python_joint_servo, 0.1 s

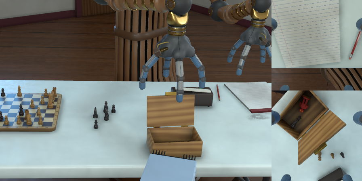R joints 83 60 -76 83 59 -98 -145, 580 -704 213, 0 0 -100, -76 65 0, 188, tips 0 -104 179, 103 0 179, 0 104 179, -104 0 179. L joints -34 23 -2 92 1 -115 125, 578 -104 129, 0 0 -100, 0 -100 0, 195, tips 0 110 179, 110 0 179, 0 -110 179, -110 0 179. Torso joints 436. Camera 1402 -1882 811, -59 70 -40, 75 65 4
right.servo_j([1.442, 1.055, -1.330, 1.449, 1.025, -1.715, -2.531])
right.gripper.move(0.188)
right.move_thumb(0.000, -0.104, 0.179)
right.move_index(0.103, 0.000, 0.179)
right.move_middle(0.000, 0.104, 0.179)
right.move_ring(-0.104, 0.000, 0.179)
left.servo_j([-0.585, 0.395, -0.027, 1.613, 0.012, -2.005, 2.186])
left.gripper.move(0.195)
left.move_thumb(0.000, 0.110, 0.179)
left.move_index(0.110, 0.000, 0.179)
left.move_middle(0.000, -0.110, 0.179)
left.move_ring(-0.110, 0.000, 0.179)
torso.move(0.436)

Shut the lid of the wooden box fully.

right.servo_j([1.440, 1.029, -1.371, 1.403, 1.004, -1.652, -2.558])
right.move_thumb(0.000, -0.103, 0.179)
right.move_index(0.103, 0.000, 0.178)
right.move_middle(0.000, 0.103, 0.178)
